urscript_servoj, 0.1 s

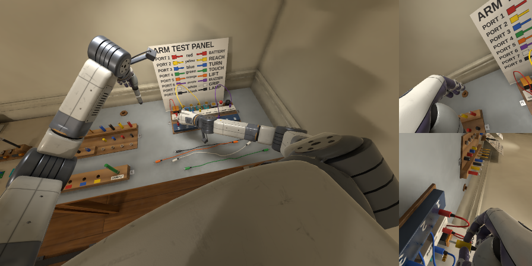R joints 23 41 -53 91 -17 -19 -3, 622 -206 106, 82 -28 -50, 34 94 4, 2, tips 18 34 107, 18 56 108, 7 45 63, -10 42 56, -22 42 50. L joints 64 7 -53 88 25 -99 53, 625 -13 356, 0 0 -100, -100 0 0, 96, tips 15 12 123, 21 -106 124, 4 -106 125, -13 -107 122, -28 -104 102. Torso joints 844. Base. Camera 112 -32 741, 48 -25 -84, -46 -89 0
servoj([0.4015, 0.7132, -0.9249, 1.5833, -0.2920, -0.3238, -0.0496]) # right
rq_move(250) # right
set_thumb([0.018, 0.034, 0.107]) # right
set_index([0.018, 0.056, 0.108]) # right
set_middle([0.007, 0.045, 0.063]) # right
set_ring([-0.010, 0.042, 0.056]) # right
set_little([-0.022, 0.042, 0.050]) # right
servoj([1.1115, 0.1203, -0.9189, 1.5361, 0.4415, -1.7277, 0.9181]) # left
rq_move(0) # left
set_thumb([0.015, 0.012, 0.123]) # left
set_index([0.021, -0.106, 0.124]) # left
set_middle([0.004, -0.106, 0.125]) # left
set_ring([-0.013, -0.107, 0.122]) # left
set_little([-0.028, -0.104, 0.102]) # left
set_torso([0.844])
set_base([0.000, 0.000, 0.0000])

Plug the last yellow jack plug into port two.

servoj([0.3810, 0.6983, -0.9005, 1.5751, -0.3170, -0.3139, -0.0450]) # right
rq_move(254) # right
set_thumb([0.018, 0.040, 0.104]) # right
set_index([0.020, 0.049, 0.105]) # right
set_ring([-0.011, 0.042, 0.057]) # right
set_little([-0.021, 0.042, 0.051]) # right
set_base([0.000, 0.000, 0.0001])
